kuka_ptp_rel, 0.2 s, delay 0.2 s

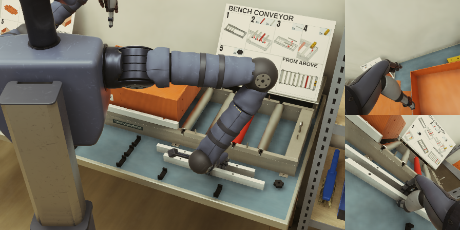R joints 46 88 -148 123 123 76 -27, 150 -441 23, 20 -8 -98, 90 -37 21, 14, tips 15 32 125, 21 61 125, 4 61 125, -13 60 122, -28 60 110. L joints 73 -7 -51 80 25 -108 55, 587 -85 374, 0 0 -100, -100 0 0, 96, tips 15 12 123, 21 -106 124, 4 -106 125, -13 -107 122, -28 -104 102. Torso joints 800. Base. Camera -959 -361 1132, 78 3 -62, 3 -100 -2

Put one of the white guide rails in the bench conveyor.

R: GRIP(0.0)
R: SET_thumb({thumb_x 0.5, thumb_y 6.7, thumb_z -2.0})
R: SET_index({index_x 0.0, index_y -2.3, index_z -0.8})
R: SET_middle({middle_x 0.0, middle_y -1.3, middle_z 0.0})
R: SET_ring({ring_x 0.0, ring_y -1.1, ring_z 0.1})
R: SET_little({little_x -0.1, little_y 0.1, little_z -0.5})
L: PTP_REL {A1 0.01, A2 -0.03, A3 -0.01, A4 -0.06, A5 -0.01, A6 0.03, A7 0.00}
